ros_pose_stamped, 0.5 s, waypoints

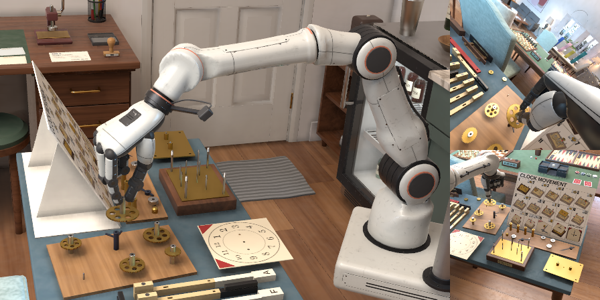R 614 451 157, 4 4 -100, 60 80 6, 0, tips 21 52 177, 23 78 178, 9 64 89, -15 60 80, -31 59 72. Base. Camera 71 1614 913, 25 -86 -45, -95 -31 7
pose: {position: {x: 0.6139, y: 0.4508, z: 0.1569}, orientation: {x: 0.317, y: 0.948, z: 0.027, w: 0.013}}
gripper: {position: 0.0000}
thumb: {thumb_x: 0.0214, thumb_y: 0.0516, thumb_z: 0.1765}
index: {index_x: 0.0232, index_y: 0.0781, index_z: 0.1783}
middle: {middle_x: 0.0094, middle_y: 0.0644, middle_z: 0.0894}
ring: {ring_x: -0.0145, ring_y: 0.0604, ring_z: 0.0797}
little: {little_x: -0.0311, little_y: 0.0592, little_z: 0.0723}
base: {forward: 0.0000, left: 0.0000, turn_left: 0.000}

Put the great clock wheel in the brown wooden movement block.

pose: {position: {x: 0.5581, y: 0.2705, z: 0.1702}, orientation: {x: 0.141, y: 0.990, z: 0.024, w: 0.002}}
gripper: {position: 0.0002}
thumb: {thumb_x: 0.0223, thumb_y: 0.0576, thumb_z: 0.1750}
index: {index_x: 0.0241, index_y: 0.0722, index_z: 0.1763}
middle: {middle_x: 0.0093, middle_y: 0.0637, middle_z: 0.0895}
ring: {ring_x: -0.0148, ring_y: 0.0605, ring_z: 0.0797}
little: {little_x: -0.0302, little_y: 0.0586, little_z: 0.0732}
base: {forward: -0.0001, left: 0.0001, turn_left: 0.000}
